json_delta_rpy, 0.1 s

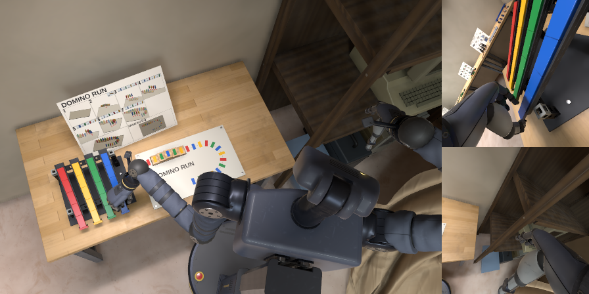R 350 -176 586, 0 0 -100, 100 0 0, 96, tips 15 -12 123, 21 106 124, 4 106 125, -13 107 122, -28 104 102. L 91 562 72, -24 -16 -96, 56 -83 0, 22, tips 15 -20 124, 16 -71 125, 6 -43 74, -10 -40 66, -22 -39 59. Base. Camera -185 245 1470, 39 -1 -92, 19 -98 9

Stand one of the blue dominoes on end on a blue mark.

{"left": {"position": {"x": 0.7, "y": 0.6, "z": -2.2}, "grip": 0.22, "thumb": {"thumb_x": 0.3, "thumb_y": 3.1, "thumb_z": 1.7}, "index": {"index_x": 0.0, "index_y": -5.5, "index_z": 0.7}, "middle": {"middle_x": 0.0, "middle_y": 1.1, "middle_z": 0.8}, "ring": {"ring_x": 0.0, "ring_y": 0.0, "ring_z": 1.9}}}
